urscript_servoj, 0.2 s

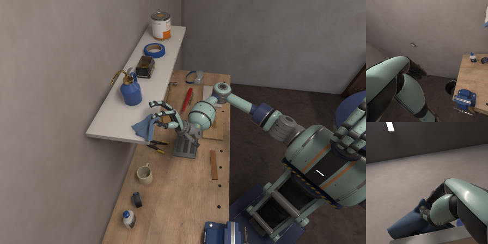R joints 109 80 -107 110 -53 -67 147, 588 -476 579, 95 -12 28, -30 -27 91, 16, tips 27 55 117, 21 66 127, 4 106 125, -13 107 121. L joints 170 -8 -105 31 131 -116 43, 313 -33 790, 0 0 -100, -100 0 0, 96, tips 15 12 123, 21 -106 124, 4 -106 125, -13 -107 122. Torso joints 491. Camera 784 -28 1144, -38 -52 -76, -81 59 0
servoj([1.9100, 1.3995, -1.8601, 1.9121, -0.9232, -1.1694, 2.5707]) # right
rq_move(212) # right
set_thumb([0.027, 0.055, 0.117]) # right
set_index([0.021, 0.066, 0.127]) # right
set_middle([0.004, 0.106, 0.125]) # right
set_ring([-0.013, 0.107, 0.121]) # right
servoj([2.9730, -0.1370, -1.8352, 0.5440, 2.2796, -2.0160, 0.7441]) # left
rq_move(0) # left
set_thumb([0.015, 0.012, 0.123]) # left
set_index([0.021, -0.106, 0.124]) # left
set_middle([0.004, -0.106, 0.125]) # left
set_ring([-0.013, -0.107, 0.122]) # left
set_torso([0.491])

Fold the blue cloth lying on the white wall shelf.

servoj([1.8892, 1.4120, -1.9088, 1.8553, -1.1294, -1.1825, 2.7273]) # right
rq_move(251) # right
set_thumb([0.027, 0.062, 0.113]) # right
set_index([0.022, 0.059, 0.126]) # right
set_ring([-0.013, 0.106, 0.122]) # right
servoj([2.9731, -0.1361, -1.8350, 0.5464, 2.2799, -2.0147, 0.7455]) # left
